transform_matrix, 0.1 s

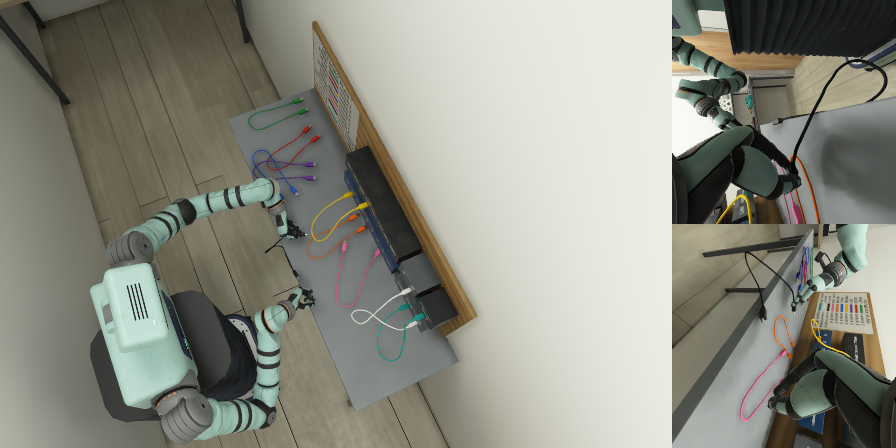R 471 -50 939, 61 -35 -71, 49 87 -1, 0, tips 13 32 105, 14 47 106, 5 36 62. L 528 200 889, 60 -37 -71, 53 85 0, 1, tips 13 -29 104, 13 -48 106, 6 -38 53. Base. Camera 364 -377 2576, 17 31 -94, 90 -43 2
right matrix: -0.617 0.494 0.613 0.471 0.344 0.869 -0.355 -0.050 -0.708 -0.008 -0.706 0.939; gripper: 0.000; thumb: 0.013 0.032 0.105; index: 0.014 0.047 0.106; middle: 0.005 0.036 0.062
left matrix: -0.599 0.528 0.602 0.528 0.375 0.849 -0.371 0.200 -0.708 0.003 -0.707 0.889; gripper: 0.001; thumb: 0.013 -0.029 0.104; index: 0.013 -0.048 0.106; middle: 0.006 -0.038 0.053
base: 0.000 0.000 0.000

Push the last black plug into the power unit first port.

right matrix: -0.617 0.494 0.612 0.472 0.344 0.869 -0.355 -0.050 -0.708 -0.008 -0.707 0.939
left matrix: -0.600 0.527 0.602 0.531 0.375 0.850 -0.371 0.193 -0.707 0.003 -0.707 0.888; gripper: 0.000; thumb: 0.015 -0.043 0.099; index: 0.015 -0.035 0.101
base: -0.002 0.006 0.000
